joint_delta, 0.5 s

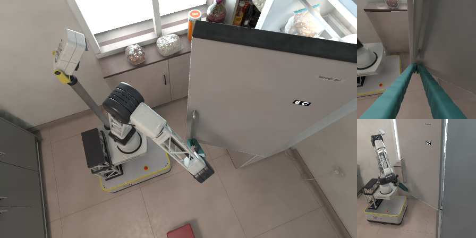R joints 53 15 119 29 74 36, 496 -256 825, 14 60 -79, 97 -25 -1, 0. Torso joints 180. Camera 269 -629 2206, 14 38 -92, 94 -35 -1

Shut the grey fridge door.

R389475549589437561501
